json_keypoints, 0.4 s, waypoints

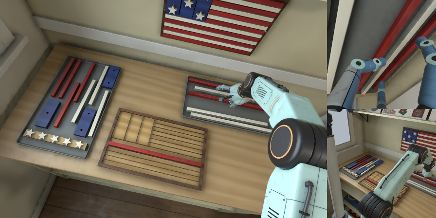R 711 -86 894, 32 -2 -95, 95 -5 32, 90, tips 0 2 140, 68 39 146, -68 39 146. Base. Camera 194 257 1647, 47 -3 -88, 13 -99 10
{"arm": {"points": [672.6, -83.1, 1007.5, 659.1, -82.9, 876.2, 763.4, -88.3, 911.7], "thumb": [0.0, 2.2, 140.1], "index": [67.9, 39.3, 146.3], "middle": [-68.3, 39.4, 146.1]}, "base": [0.0, 0.0, 0.000]}

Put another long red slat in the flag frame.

{"arm": {"points": [669.0, -83.2, 992.9, 658.9, -82.3, 863.1, 754.9, -88.3, 895.1], "thumb": [0.0, 2.7, 139.6], "index": [61.4, 36.0, 146.4], "middle": [-61.6, 35.7, 146.5]}, "base": [0.2, -0.1, 0.000]}
